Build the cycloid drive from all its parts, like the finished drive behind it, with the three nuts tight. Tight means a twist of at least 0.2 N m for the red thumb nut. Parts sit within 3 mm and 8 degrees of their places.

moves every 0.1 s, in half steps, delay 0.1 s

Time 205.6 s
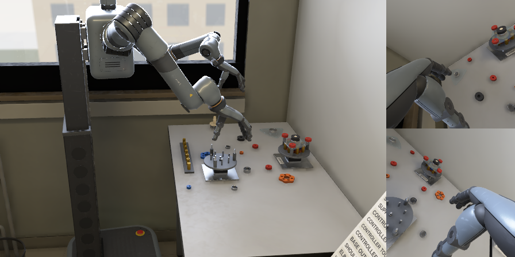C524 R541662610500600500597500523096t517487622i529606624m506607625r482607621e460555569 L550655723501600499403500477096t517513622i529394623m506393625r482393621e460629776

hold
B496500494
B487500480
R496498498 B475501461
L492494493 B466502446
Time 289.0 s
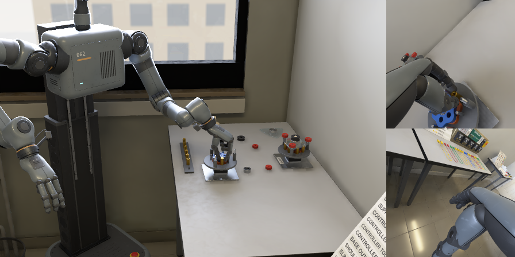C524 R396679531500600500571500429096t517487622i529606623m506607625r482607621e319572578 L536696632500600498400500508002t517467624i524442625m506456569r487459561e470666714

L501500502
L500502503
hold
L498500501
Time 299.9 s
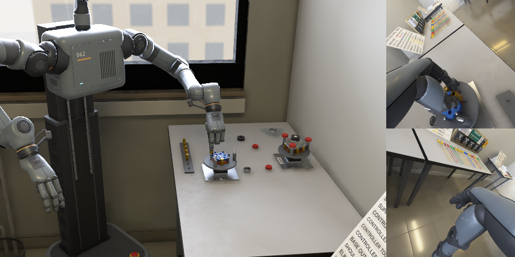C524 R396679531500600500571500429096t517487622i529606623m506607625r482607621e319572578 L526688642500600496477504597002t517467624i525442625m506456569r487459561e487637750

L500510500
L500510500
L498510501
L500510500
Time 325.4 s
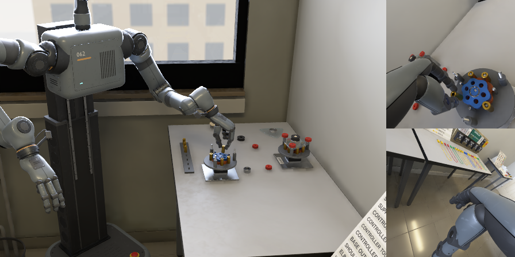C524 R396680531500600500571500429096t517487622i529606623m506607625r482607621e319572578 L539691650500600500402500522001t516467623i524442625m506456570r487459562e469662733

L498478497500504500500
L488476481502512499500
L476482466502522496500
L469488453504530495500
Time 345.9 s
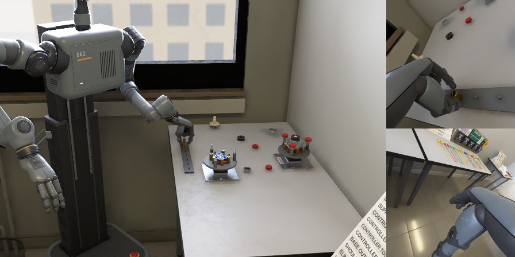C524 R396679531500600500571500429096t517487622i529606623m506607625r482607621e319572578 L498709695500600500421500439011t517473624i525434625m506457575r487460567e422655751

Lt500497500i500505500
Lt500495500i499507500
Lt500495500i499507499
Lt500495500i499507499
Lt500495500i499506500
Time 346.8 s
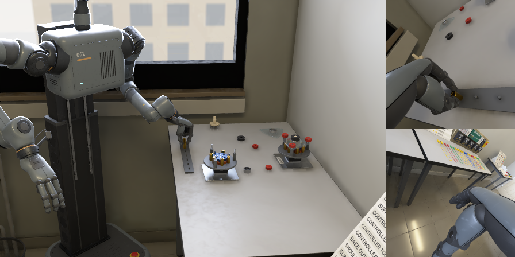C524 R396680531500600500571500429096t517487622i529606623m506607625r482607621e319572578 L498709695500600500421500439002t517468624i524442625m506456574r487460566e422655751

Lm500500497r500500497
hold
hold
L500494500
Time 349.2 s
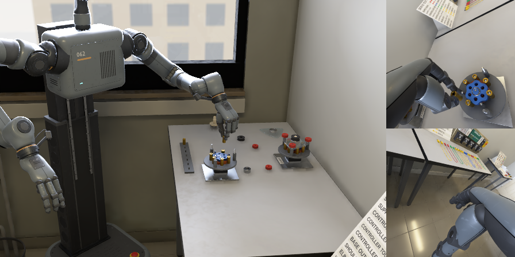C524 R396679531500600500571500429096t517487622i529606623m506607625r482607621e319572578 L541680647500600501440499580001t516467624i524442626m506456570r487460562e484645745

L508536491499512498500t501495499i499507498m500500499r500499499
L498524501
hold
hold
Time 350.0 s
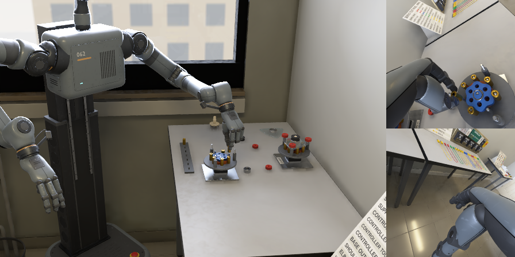C524 R396680531500600500571500429096t517487622i529606623m506607625r482607621e319572578 L545688643500600500450500587001t516467624i524443626m506456569r487459561e487645741

L501506502
L500508500
L499510498
L499510498
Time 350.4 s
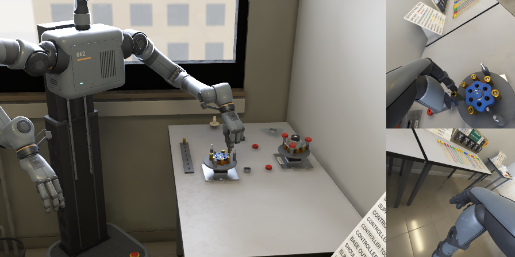C524 R396679531500600500571500429096t517487622i529606623m506607625r482607621e319572578 L545689644500600498450502587001t516467624i524443626m506456569r487459561e486646742

L500510500
L500510500
L500510500
L500510500
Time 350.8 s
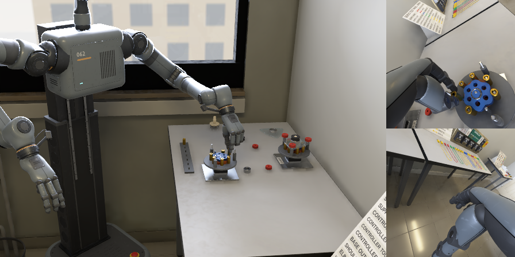C524 R396679531500600500571500429096t517487622i529606623m506607625r482607621e319572578 L545691643500600498450502587001t516467624i524443626m506456569r487459561e485647741

L501510502
L501512502
L500510500
L500510500
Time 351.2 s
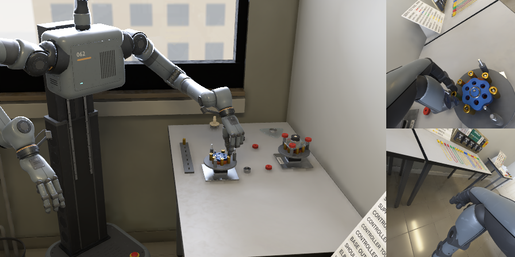C524 R396680531500600500571500429096t517487622i529606623m506607625r482607621e319572578 L545693643500600498450502587001t516467624i524443626m506456569r487459561e485647741

L500510500
L500510500
L500506500t502494498
hold
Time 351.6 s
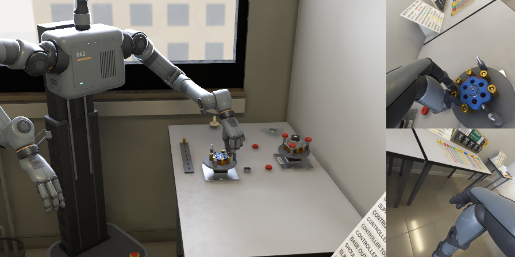C524 R396679531500600500571500429096t517487622i529606623m506607625r482607621e319572578 L545696643500600498450502587001t516467624i524443626m506456569r487459561e484648741

hold
hold
L500500500t502496499i500505498
Lt501499500i500502500
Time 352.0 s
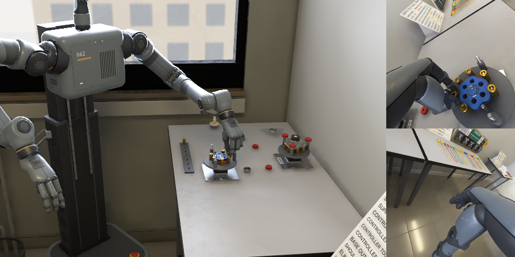C524 R396679531500600500571500429096t517487622i529606623m506607625r482607621e319572578 L545696643500600498450502587001t517468624i524443626m506456569r487459561e484648741

Lt500501500i500499500
Li500499500
Lt499502500i500498500
Lt500502500i500497500
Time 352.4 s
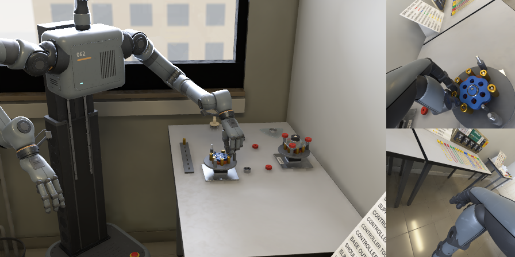C524 R396680531500600500571500429096t517487622i529606623m506607625r482607621e319572578 L545696643500600498450502587004t517469624i524442626m506456569r487459561e484648741

Lt500505500i501494500m500500501r500500501
Lt500503499i500495499m500500503r500501503
Lt500500499m500500504r500501504
Lt500498500m500500504r500501504
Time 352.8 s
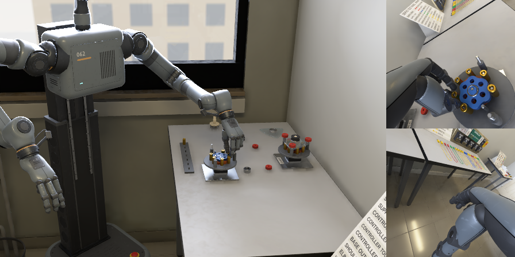C524 R396679531500600500571500429096t517487622i529606623m506607625r482607621e319572578 L545696643500600498450502587010t516473624i525436626m506457570r487459562e484648741

Li500501500
Li500501500m500500502
L500494500
L498480501
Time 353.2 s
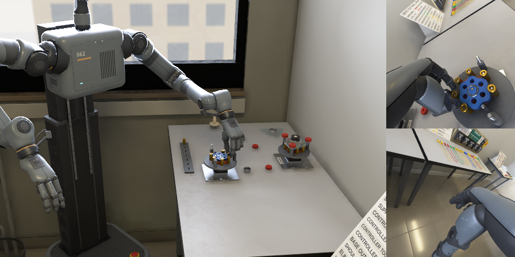C524 R396679531500600500571500429096t517487622i529606623m506607625r482607621e319572578 L545696643500600498450502587008t517471624i525436625m506457574r487460566e484648741

L498462504499502498500t500502500i500498500
L487446520500512500500t500503500i500496500
L474438538500522500500i500497500
L457458556500530500500
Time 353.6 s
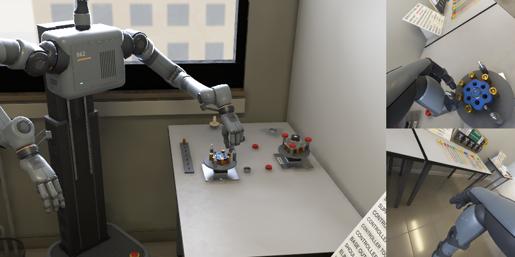C524 R396680531500600500571500429096t517487622i529606623m506607625r482607621e319572578 L544689645501600498454502589011t516473624i525434625m506457575r487460566e485645744

L448484567500536500500
L448502570501538502500
L452512565501540502500
L455518560500540500500
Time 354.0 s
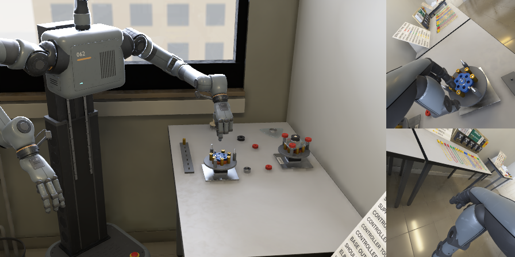C524 R396679531500600500571500429096t517487622i529606623m506607625r482607621e319572578 L534683658501600498476503597013t516474624i525433625m506457575r487460566e481635757

L457522559500538500500
L458524557501538502500
L458524557501538502500
L458526557501538502500
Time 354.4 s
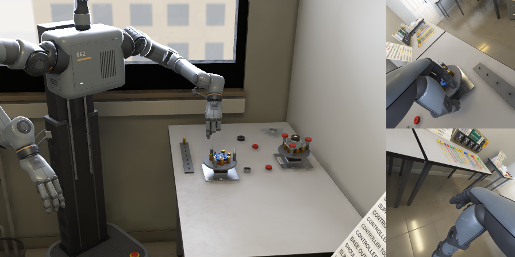C524 R396680531500600500571500429096t517487622i529606623m506607625r482607621e319572578 L524687670501600498505502600013t516474624i525433625m506457575r487460566e474629765

L458526557501538502500
L458526557503538500500
L457526559502538499500
L453528564500538500500
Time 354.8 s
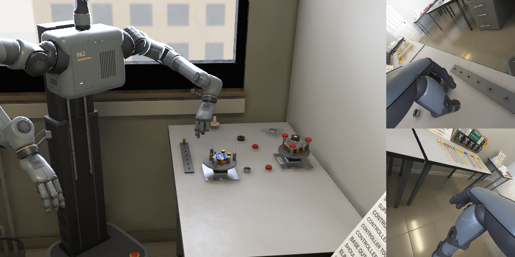C524 R396679531500600500571500429096t517487622i529606623m506607625r482607621e319572578 L515693682500600498532502595013t516474624i525433625m506457575r487460566e469626770

L451530568501538502500
L450532569503536500500
L452530565503530500500
L461522551501520502500
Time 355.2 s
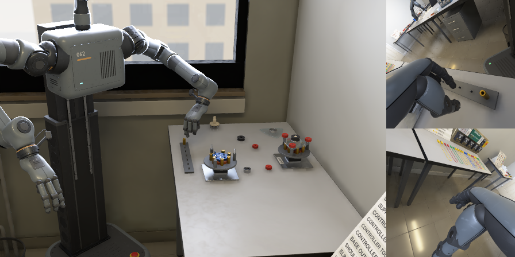C524 R396679531500600500571500429096t517487622i529606623m506607625r482607621e319572578 L504699696501600498557501582013t516474624i525433625m506457575r487460566e462623774

L474514535
L486508518
L496502505502500499500
L500500500
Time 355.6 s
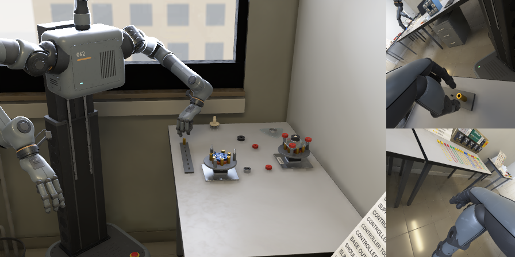C524 R396679531500600500571500429096t517487622i529606623m506607625r482607621e319572578 L498703704500600498564501577013t516474624i525433625m506457575r487460566e457621776

hold
L500502500t500499500i500501500
L498512497501502502500
L496524495
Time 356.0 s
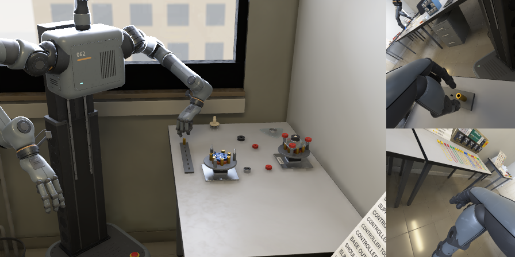C524 R396680531500600500571500429096t517487622i529606623m506607625r482607621e319572578 L498703704501600499564500577012t516474624i525433625m506457575r487460566e457621776

L499530496
L500526497
L500516500
hold
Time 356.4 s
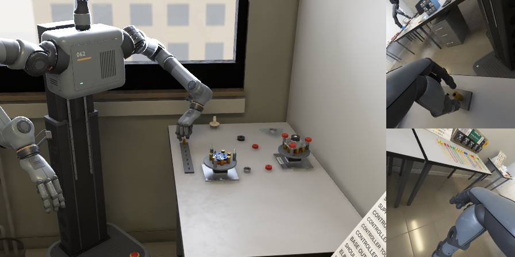C524 R396680531500600500571500429096t517487622i529606623m506607625r482607621e319572578 L498708703500600500565501576011t517473624i525434625m506457575r487460566e459624775

hold
Lt500496500i499504500
Lt500494500i499506500
Lt500494500i499506500
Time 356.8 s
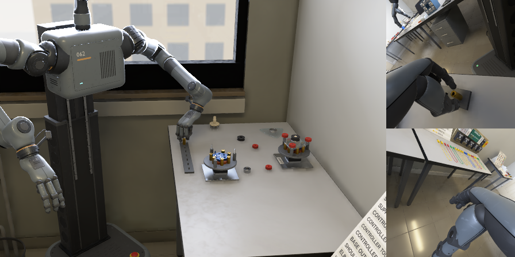C524 R396679531500600500571500429096t517487622i529606623m506607625r482607621e319572578 L498709703500600499565500576008t517471624i525436625m506457575r487460566e459624775

Lt500494500i499506500
Lt500495500i499506500
Lt501497499i500504499
Lt501496498i500505497m500500498r500499498
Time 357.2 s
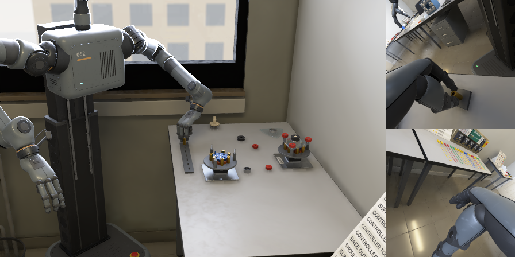C524 R396679531500600500571500429096t517487622i529606623m506607625r482607621e319572578 L498709703500600499565500576001t516467624i525441626m506457575r487460566e459624775

Li500504498m500500497r500500497
Lm500500497r500500497
Lm500500497r500500497
hold
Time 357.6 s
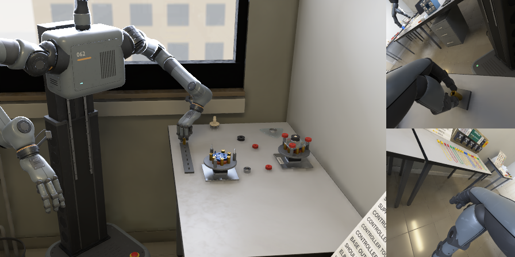C524 R396679531500600500571500429096t517487622i529606623m506607625r482607621e319572578 L498709703500600500565500576001t516467623i525441625m506457572r487460563e459624775

L500496500
L500482500
L502466496
L513448480500502500500m500500499r500499500
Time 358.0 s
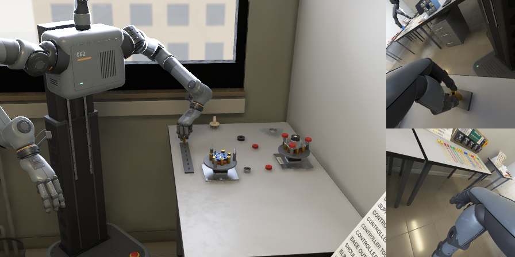C524 R396679531500600500571500429096t517487622i529606623m506607625r482607621e319572578 L498706703500600500565500576001t516467623i525441625m506457570r487460562e458623775

L522438460
L534442439501504502500
L543452424
L548460418500504500500
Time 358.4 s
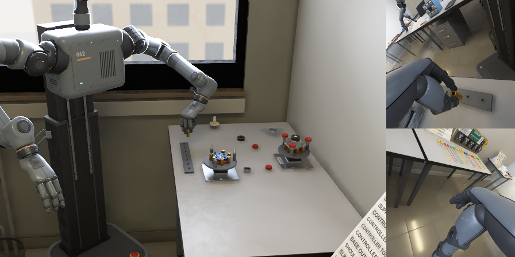C524 R396679531500600500571500429096t517487622i529606623m506607625r482607621e319572578 L503694693500600500567500574001t516467623i525441625m506457569r487459562e465622773

L548462415e577506453
L546462416498504501500
L546460416500504500500
L546462416499504498500
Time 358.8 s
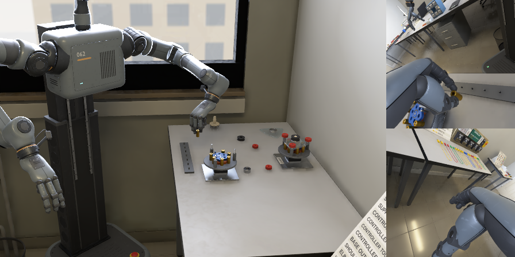C524 R396679531500600500571500429096t517487622i529606623m506607625r482607621e319572578 L514686675499600500569501572001t516467623i525441625m506457569r487459562e482624763

L548466415499504498500
L548472412497504500500
L547484413497504500500
L539510427499504498500
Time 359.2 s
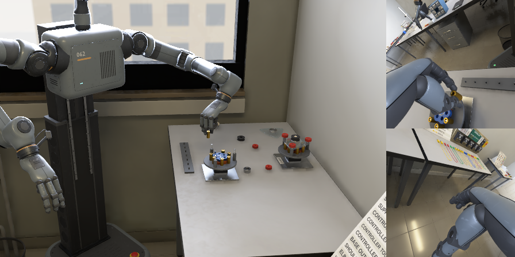C524 R396679531500600500571500429096t517487622i529606623m506607625r482607621e319572578 L524680657499600500571501570001t516467623i525441625m506457569r487459562e495628748

L530534444
L515542471
L505536491499500498500
L501520502
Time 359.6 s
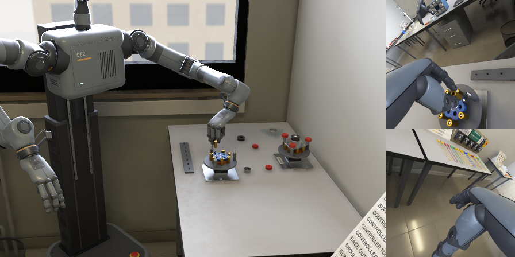C524 R396680531500600500571500429096t517487622i529606623m506607625r482607621e319572578 L530686647499600500572501569001t516467623i525441625m506457569r487459562e501633734

L500506503
hold
hold
hold
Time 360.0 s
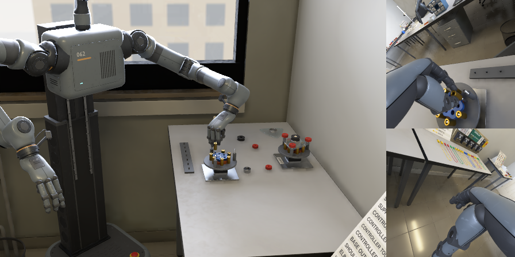C524 R396679531500600500571500429096t517487622i529606623m506607625r482607621e319572578 L530688647500600500572500569001t516467623i525441625m506457569r487459562e500634734

L500500503497500502500
L500502503495500504500
L501506502
L500508500
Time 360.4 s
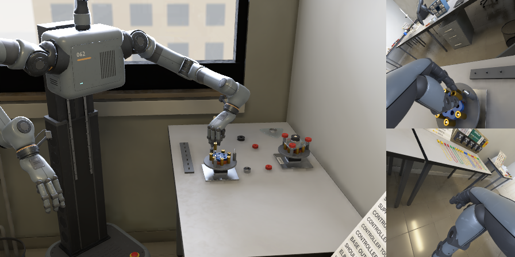C524 R396679531500600500571500429096t517487622i529606623m506607625r482607621e319572578 L530688648498600498572503569001t516467623i525441625m506457569r487459562e500634734

L499510498
L500510500
L500510500
L500510500
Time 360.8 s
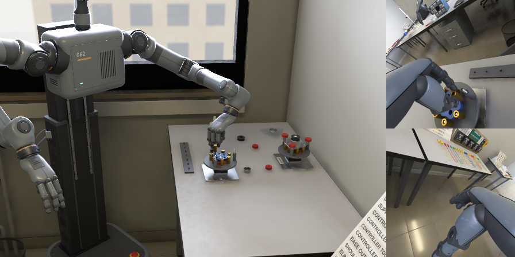C524 R396680531500600500571500429096t517487622i529606623m506607625r482607621e319572578 L530690647498600498572503569001t516467623i525441625m506457569r487459562e500635734

L500510500
L500510500
L500510500
L500510500
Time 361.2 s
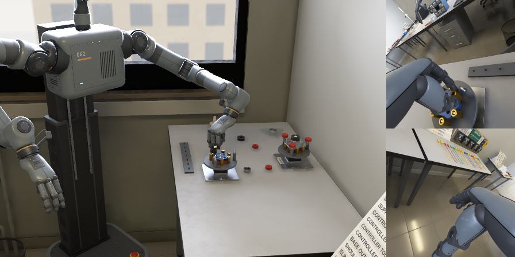C524 R396679531500600500571500429096t517487622i529606623m506607625r482607621e319572578 L530693647498600498572503569001t516467623i525441625m506457569r487459562e499636733

L498508501
L498508501
L500510500
L500510500
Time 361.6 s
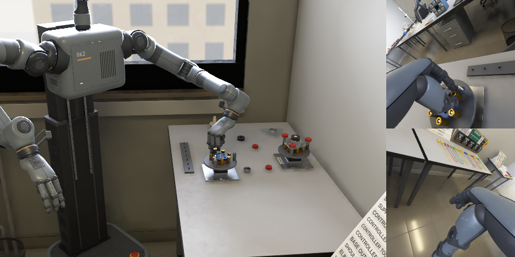C524 R396679531500600500571500429096t517487622i529606623m506607625r482607621e319572578 L530695648498600498572503569001t516467623i525441625m506457569r487459562e499637733

L499506498
hold
hold
hold
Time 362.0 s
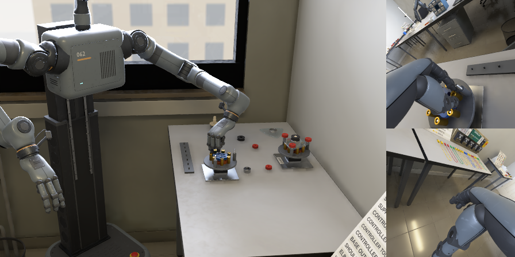C524 R396679531500600500571500429096t517487622i529606623m506607625r482607621e319572578 L530696647498600498572503569001t516467623i525442625m506457569r487459562e499637733

Lt501497500i500503499
Lt500499500i500501500
Lt500501500i500499500
Li500498500
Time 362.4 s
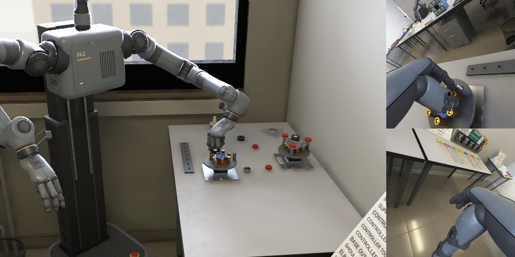C524 R396679531500600500571500429096t517487622i529606623m506607625r482607621e319572578 L530696647498600498572503569002t516468624i525441625m506457569r487459562e499637733

Lt500502500i500498500
Lt500502500i500497500
Lt500503500i500497500
Li500497500m500500501
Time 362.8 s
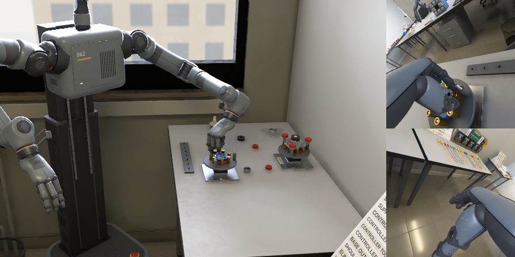C524 R396680531500600500571500429096t517487622i529606623m506607625r482607621e319572578 L530696647498600498572503569006t516470624i525439625m506457569r487459562e499637733

Lt501500500m500500503r500501503
Lm500500504r500501504
Lm500500504
Lr500500502
